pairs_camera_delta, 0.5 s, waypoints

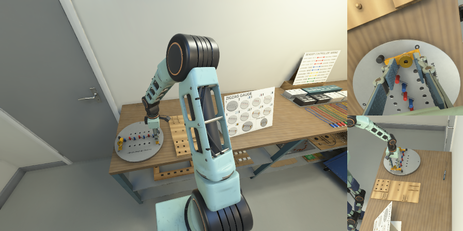R -112 130 771, 0 72 69, 11 69 -72, 39. Base. Camera 694, 0 -72 -69

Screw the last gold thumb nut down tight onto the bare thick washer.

position x=+0 y=+1 z=+0 rotation rx=-0.1 ry=-30.5 rz=-29.2 grip=-24 | base forward=+0 left=+0 turn_left=+0.0
